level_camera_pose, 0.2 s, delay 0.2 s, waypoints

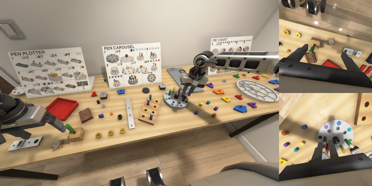R 277 392 388, 0 100 0, -97 0 24, 21. L -351 347 141, 0 100 0, -98 0 -21, 110. Base. Head -12 45. Camera 1269, 0 71 71, 100 0 0
R569598347500600500403500524021 L412587285500600500402500479110 B500500500 E500500

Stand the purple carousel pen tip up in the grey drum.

R551591345500600500403500524022 B499500500 E501500
